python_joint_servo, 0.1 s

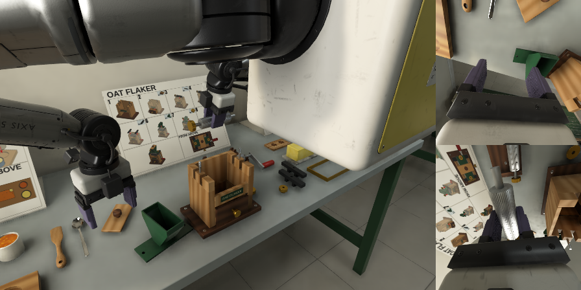R joints 60 21 -81 117 -132 100 -1, 420 -15 1064, 27 0 -96, -96 0 -27, 30. L joints 81 73 -124 134 -124 63 -97, 290 325 987, 0 0 -100, 20 -98 0, 75. Torso joints 581. Base. Camera -189 381 1349, 74 -50 -45, -56 -83 -1
right.servo_j([1.053, 0.363, -1.412, 2.050, -2.303, 1.754, -0.014])
right.gripper.move(0.030)
left.servo_j([1.419, 1.269, -2.161, 2.344, -2.164, 1.107, -1.701])
left.gripper.move(0.075)
torso.move(0.581)
base.move(0.000, 0.000, 0.000)

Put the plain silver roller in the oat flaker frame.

right.servo_j([1.152, 0.311, -1.532, 2.127, -2.315, 1.764, 0.156])
right.gripper.move(0.000)
left.servo_j([1.421, 1.270, -2.160, 2.346, -2.163, 1.108, -1.702])
